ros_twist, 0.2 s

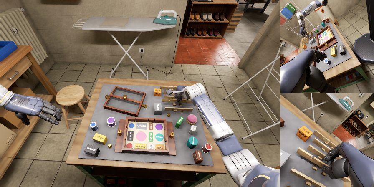R 614 -278 66, 6 -1 -100, 99 -14 6, 0, tips 15 39 124, 24 54 126, 7 55 125, -9 40 59, -21 39 54. L 430 364 211, 0 0 -100, 3 100 0, 96, tips 15 12 123, 21 -106 124, 4 -106 125, -13 -107 122, -28 -104 102. Base. Camera 113 -6 697, 67 -6 -74, -9 -100 0

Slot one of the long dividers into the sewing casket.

right_twist: {linear: {x: -0.040, y: 0.054, z: 0.153}, angular: {x: -0.01, y: 0.00, z: -0.05}}
right_gripper: {position: 0.000}
right_thumb: {thumb_x: 0.000, thumb_y: 0.000, thumb_z: 0.000}
right_index: {index_x: 0.000, index_y: 0.000, index_z: 0.000}
right_middle: {middle_x: 0.000, middle_y: 0.000, middle_z: 0.000}
right_ring: {ring_x: -0.005, ring_y: 0.005, ring_z: -0.008}
right_little: {little_x: -0.002, little_y: 0.005, little_z: -0.006}
left_twist: {linear: {x: 0.000, y: 0.000, z: 0.000}, angular: {x: 0.00, y: 0.00, z: 0.00}}
left_gripper: {position: 0.096}
left_thumb: {thumb_x: 0.000, thumb_y: 0.000, thumb_z: 0.000}
left_index: {index_x: 0.000, index_y: 0.000, index_z: 0.000}
left_middle: {middle_x: 0.000, middle_y: 0.000, middle_z: 0.000}
left_ring: {ring_x: 0.000, ring_y: 0.000, ring_z: 0.000}
left_little: {little_x: 0.000, little_y: 0.000, little_z: 0.000}
cmd_vel: {linear: {x: 0.000, y: 0.000}, angular: {z: 0.00}}
